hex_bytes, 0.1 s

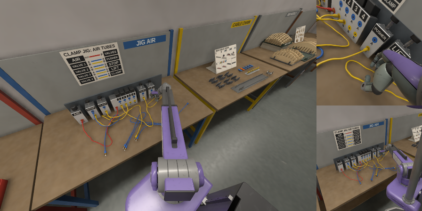R -40 782 804, -6 100 -4, -74 -2 67, 12, tips 17 26 104, 17 70 106, 6 36 87, -9 32 79, -18 32 70. Base. Camera 838, 0 73 68, 100 0 0

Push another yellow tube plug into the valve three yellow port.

7F07F381A7FF7FB7E0E0B800800800800800800800800800800800800800800800800800800
